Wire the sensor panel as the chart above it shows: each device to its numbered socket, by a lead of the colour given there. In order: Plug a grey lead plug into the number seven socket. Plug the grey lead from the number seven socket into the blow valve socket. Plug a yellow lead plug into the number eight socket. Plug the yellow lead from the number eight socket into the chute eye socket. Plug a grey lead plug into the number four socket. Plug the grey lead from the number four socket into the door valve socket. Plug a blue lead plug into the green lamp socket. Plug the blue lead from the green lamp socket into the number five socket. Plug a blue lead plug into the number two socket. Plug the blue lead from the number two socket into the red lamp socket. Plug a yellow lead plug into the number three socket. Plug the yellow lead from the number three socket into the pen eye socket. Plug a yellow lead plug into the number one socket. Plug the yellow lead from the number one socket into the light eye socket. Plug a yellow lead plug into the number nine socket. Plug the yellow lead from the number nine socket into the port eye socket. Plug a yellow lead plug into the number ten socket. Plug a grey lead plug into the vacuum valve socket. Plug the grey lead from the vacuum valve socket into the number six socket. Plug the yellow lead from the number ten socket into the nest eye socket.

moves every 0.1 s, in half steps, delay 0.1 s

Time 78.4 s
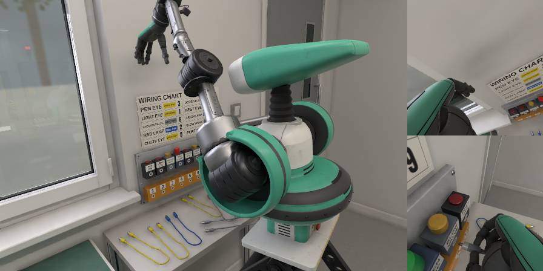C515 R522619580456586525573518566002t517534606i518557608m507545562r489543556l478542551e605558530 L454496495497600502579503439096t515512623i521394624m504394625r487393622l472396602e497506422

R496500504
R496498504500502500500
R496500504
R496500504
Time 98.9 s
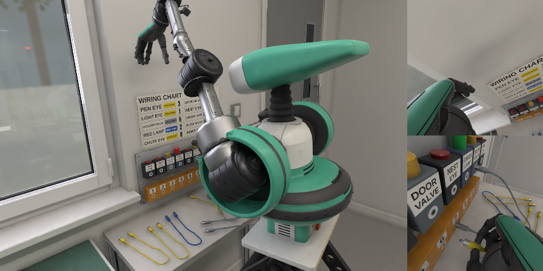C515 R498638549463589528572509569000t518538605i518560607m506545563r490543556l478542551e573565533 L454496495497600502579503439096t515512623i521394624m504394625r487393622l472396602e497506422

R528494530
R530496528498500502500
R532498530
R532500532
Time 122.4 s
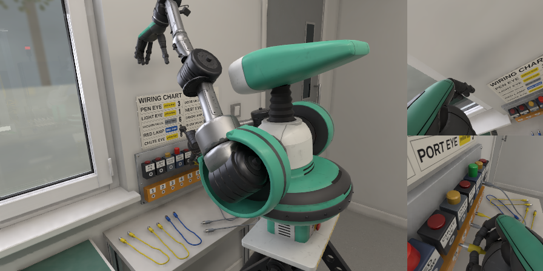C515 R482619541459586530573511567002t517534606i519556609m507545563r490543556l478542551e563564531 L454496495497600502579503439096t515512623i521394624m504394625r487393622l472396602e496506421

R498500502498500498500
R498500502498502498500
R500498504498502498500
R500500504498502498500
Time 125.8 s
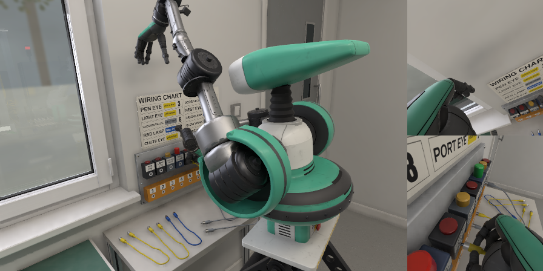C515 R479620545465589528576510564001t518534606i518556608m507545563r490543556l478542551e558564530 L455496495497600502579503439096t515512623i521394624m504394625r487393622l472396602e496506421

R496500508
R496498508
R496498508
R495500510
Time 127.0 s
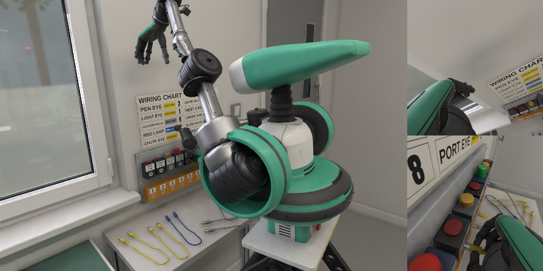C515 R478620546465589528576510564001t517535606i518556608m507545563r490543556l478542551e557564529 L455495495497600502579503439096t515512623i521394624m504394625r487393622l472396602e496506421

R491500512
hold
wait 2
R493502510
hold
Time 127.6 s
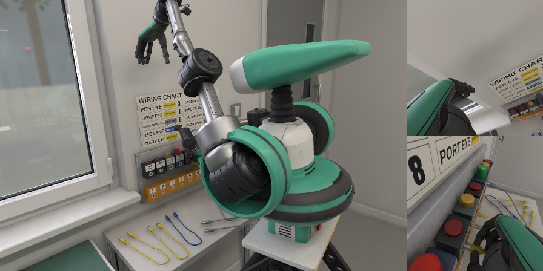C515 R478619546465589528576510564001t516535606i518557608m507545563r490543556l478542551e557564529 L455495495497600502579503439096t515512623i521394624m504394625r487393622l472396602e496506421

R496502508
hold
R498500506
hold
R500502504
hold
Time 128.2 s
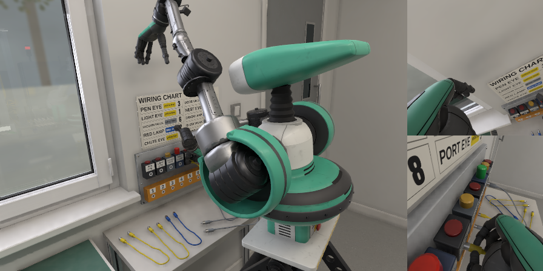C515 R478619546465589528576510564001t517535606i518556608m507545563r490543556l478542551e557564529 L455496495497600502579503439096t515512623i521394624m504394625r487393622l472396602e496506421

R500502502
R502502502
R502502500
hold
R504502500
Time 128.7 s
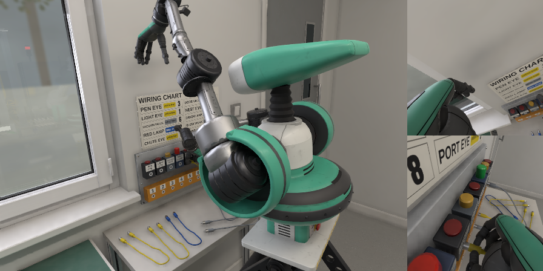C515 R478620546464589528576510564001t518534606i518556608m507545563r490543556l478542551e558564529 L454496495497600502579503439096t515512623i521394624m504394625r487393622l472396602e496506421

R504500498
R506500498
hold
R504500498
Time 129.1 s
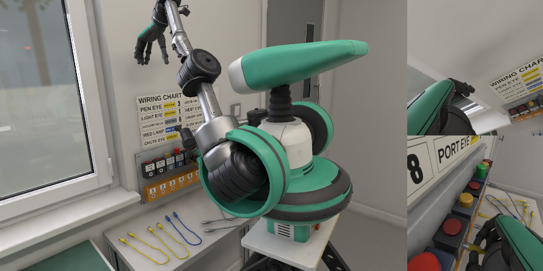C515 R479620546464589528576510564001t518534606i518556608m507545563r490543556l478542551e558564530 L454496495497600502579503439096t515512623i521394624m504394625r487393622l472396602e496506421

hold
hold
R502498500500500500500
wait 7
Rt503519489i504483489
Rt501508496i501493496
Rt500499500i500500501
R500500500t500499500i500501500
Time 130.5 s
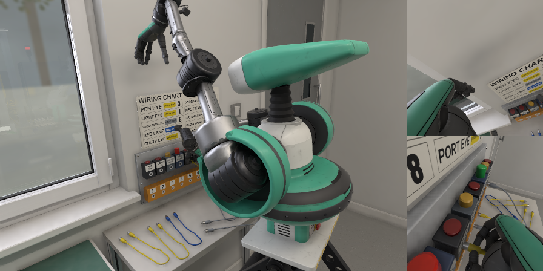C515 R479620546465589528576510564002t518534607i518556608m507545563r490543556l478542551e558564529 L454496495497600502579503439096t515512623i521394624m504394625r487393622l472396602e496506421

Rt500498500i500502500
Rt501498500i500502499
Rt500495501i499506499m500500501r500500501l500500501
Rt500492501i499509499m500499505r500500503l500498504
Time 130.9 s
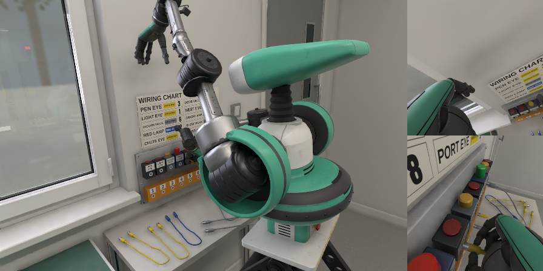C515 R479620546465589528576510564006t518531607i518559608m507545563r490543556l478542551e558564529 L454496495497600502579503439096t515512623i521394624m504394625r487393622l472396602e496506421

Rt499495500i499506499m500500506r500499504l500499503
Rt500500499m500500506r500498507l501498505
Rt499502499m500500506r500499504l500500503
Rr500501503l500500503
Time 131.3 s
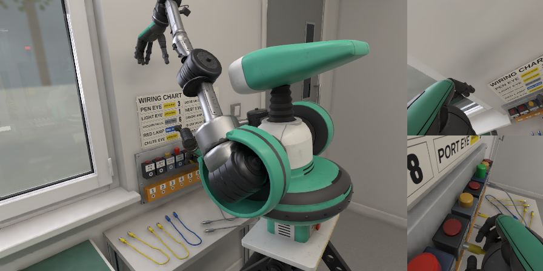C515 R479620546465589528576510564014t518526607i517566607m507545569r490541562l478540556e558564529 L454496495497600502579503439096t515512623i521394624m504394625r487393622l472396602e496506421

Rm500499504r500500502l500500502
Rt500501500r500499503
hold
R502498498t500497500i500503500l501500501
R504494496t500496500i500504500
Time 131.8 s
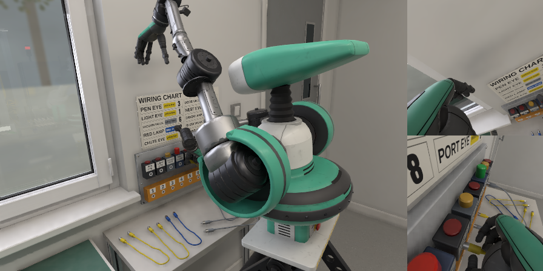C515 R479620546465589528576510564012t517528607i517566607m507544574r490540565l478540558e558564529 L454496495497600502579503439096t515512623i521394624m504394625r487393622l472396602e496506421

R508486494
R510480493
R511476491l500499501
R509480486
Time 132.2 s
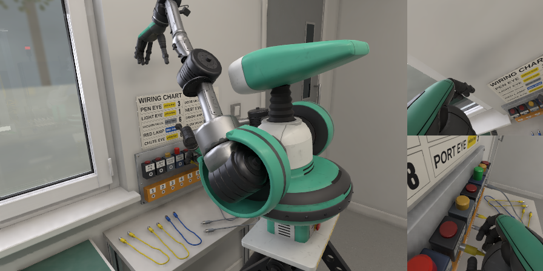C515 R480617545464589528576510564018t517524607i517570607m507544574r490540566l479540559e559563530 L454496495497600502579503439096t515512623i521394624m504394625r487393622l472396602e496506421

R505486480e500484500
R494494468e484476495
R481498453e467468488 Le496498498
R469498440e451466481
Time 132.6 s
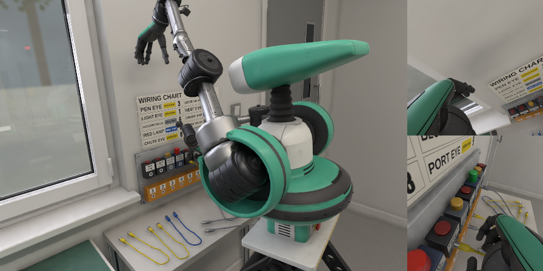C515 R481614540464589528576510564018t517524607i517570607m507544574r490540566l479539560e559559530 L455496495497600502579503439096t515512623i521394624m504394625r487393622l472396602e497506422

R464498436e445464475
R471500444498502500500e453468475
R484502459e467474480
R499506474502502500500e479482487
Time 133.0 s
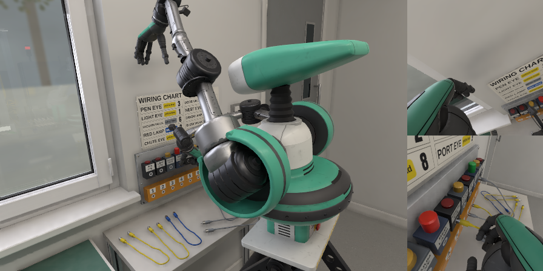C515 R474614528465589528577510563018t517524607i517570607m507544574r490540566l479539560e548552525 L454496495497600502579503439096t515512623i521394624m504394625r487393622l472396602e496506421

R509510482504504498500e486488491
R513520485504506498500e486490491
R513528485506508498500e485492489
R513538485506508498500e483504489
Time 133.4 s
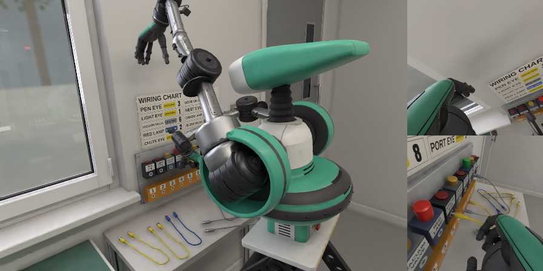C515 R475617523466589531579509561018t517524607i517570607m507544574r490540566l479539560e544549523 L455496495497600502579503439096t515512623i521394624m504394625r487393622l472396602e496506421

R513544485506506498500e482516491
R513552487506506498500
R511558489506506500500
R511564487504506500500
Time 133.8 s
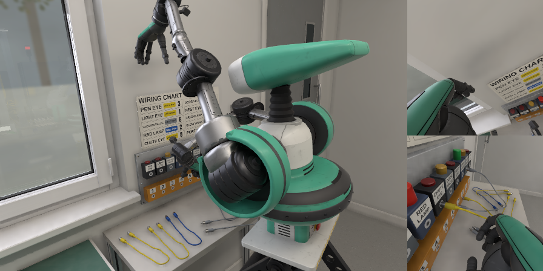C515 R478626520469587537582505557018t517524607i517570607m507544574r490540566l479539560e540552520 L454496495497600502579503439096t515512623i521394624m504394625r487393622l472396602e496506421

R509564484504506498500
R511562487506506498500
R513558491504506500500
R512550493504504500500
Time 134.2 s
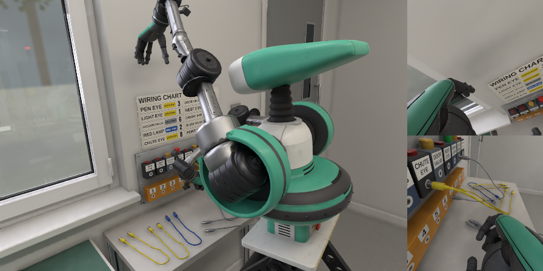C515 R480640518471586542584502554018t517524607i517570607m507544574r490540566l479539560e536560517 L454496495497600502579503439096t515512623i521394624m504394625r487393622l472396602e496506421

R510544493504504500500
R506534494
R504524494
R502512496
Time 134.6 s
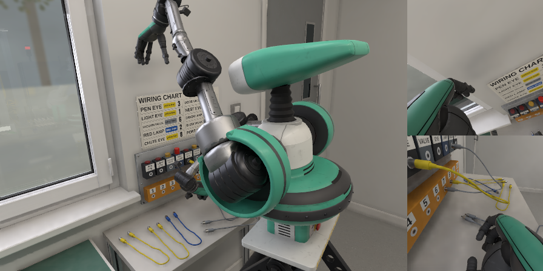C515 R482650517472585545586501551018t517524607i517570607m507544574r490540566l479539560e534566515 L454496495497600502579503439096t515512623i521394624m504394625r487393622l472396602e496506421

hold
hold
R504502504500502498500t500502500i500498500
R506506508t500508500i500493501
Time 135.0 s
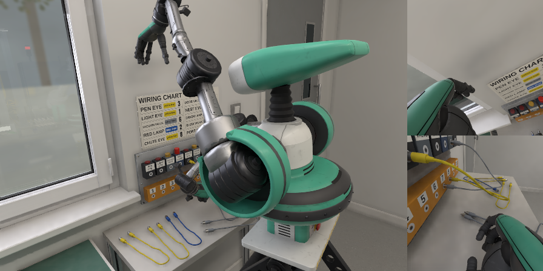C515 R483652516472585545586501551018t517524607i517570607m507544574r490540566l479539560e534567515 L454496495497600502579503439096t515512623i521394624m504394625r487393622l472396602e496506421

R507510512502502496500t500512500i501488501
R507512516502504494500i501490500
R509514521502504494500t500499499i500499498m500500499l500500499
R513516523502504492500t500493499i500498499m499500500l500501500
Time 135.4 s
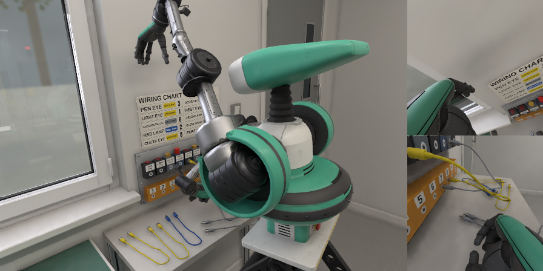C515 R484654519477585547587497549001t517535607i518559608m507544574r490540566l479539560e534569515 L454496495497600502579503439096t515512623i521394624m504394625r487393622l472396602e496506421

R517518527502506492500t500497500i500498500
R518520529502508492500t500502500
R520518531503508490500
R520516531503506490500t500504500
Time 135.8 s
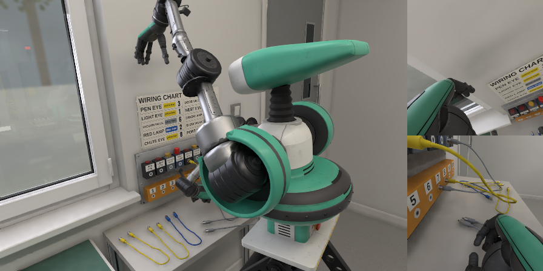C515 R488658526484585549589491544004t517532606i518558608m506543574r490540566l479540560e534571514 L454496495497600502579503439096t515512623i521394624m504394625r487393622l472396602e496506421

R520514531503506490500t500501500
R520514531504506492500t501502499i501497499m500500499l500500499
R522512531502506492500t500501500i500499500m501500500l500499500
R522508533502506492500t500501500
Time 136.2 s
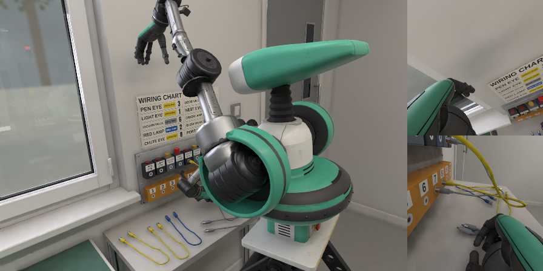C515 R493661533492585552590484540000t518535606i519557608m506543574r490540566l479540559e535574514 L454496495497600502579503439096t515512623i521394624m504394625r487393622l472396602e496506421

R524506533t500503499i500498499m500500499r500500499l500500499
R524506533t500500499i500500499m500500501r500500501l501500500
R524506529t500501500i500501500
R523504525t500500501m500500501r500500501
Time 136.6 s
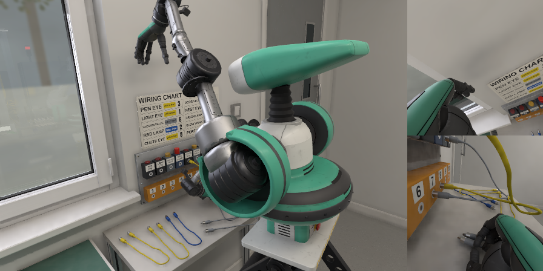C515 R498663540496585553590481538000t518536605i519556607m507543574r490540566l479539559e538574516 L454496495497600502579503439096t515512623i521394624m504394625r487393622l472396602e496506421

R519500523
R515500519
R511500513
R508500508
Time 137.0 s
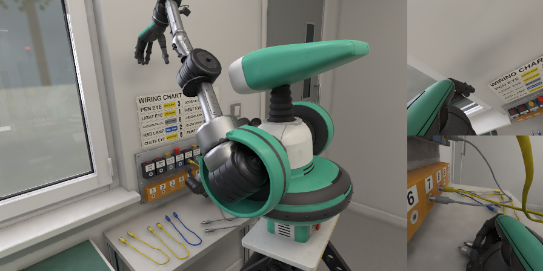C515 R502664544496585553590481538000t518536606i519557608m507543574r490540566l479539560e541573519 L454496495497600502579503439096t515512623i521394624m504394625r487393622l472396602e496506421

hold
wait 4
R500500500
R498500502
hold
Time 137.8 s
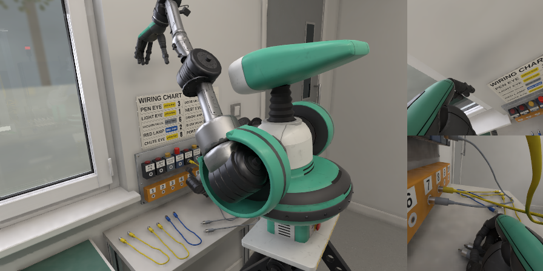C515 R503664545496585553590481538000t518536606i519557608m507543574r490540566l479539560e542573520 L454496495497600502579503439096t515512623i521394624m504394625r487393622l472396602e496506421

R498502500
hold
R498504500
R496504500
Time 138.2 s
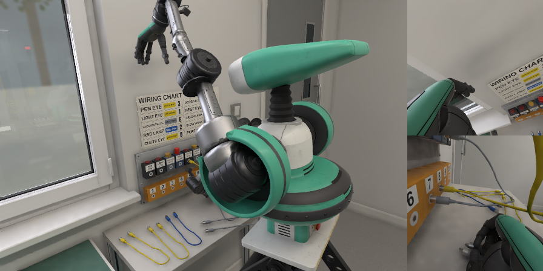C515 R502664545496585553591481538000t518536606i519557608m507543574r490540566l479539560e542574519 L454496495497600502579503439096t515512623i521394624m504394625r487393622l472396602e496506421

R498504500
R500504498
R500504498
R500504498
